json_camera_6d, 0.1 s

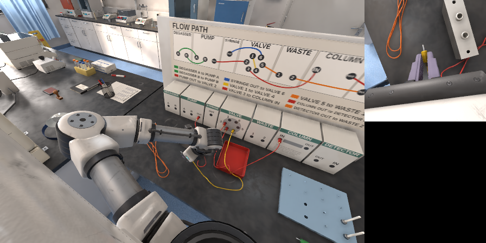R 16 150 676, -38 40 83, 65 -53 55, 11. Base. Head 30 44. Camera 661, 0 -72 -69
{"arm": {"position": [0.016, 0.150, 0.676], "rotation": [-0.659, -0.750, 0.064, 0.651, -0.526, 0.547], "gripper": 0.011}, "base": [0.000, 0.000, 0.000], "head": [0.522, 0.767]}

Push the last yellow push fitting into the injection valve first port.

{"arm": {"position": [0.035, 0.126, 0.670], "rotation": [-0.559, -0.819, 0.129, 0.765, -0.450, 0.461], "gripper": 0.000}, "base": [0.000, 0.000, -0.001], "head": [0.522, 0.767]}
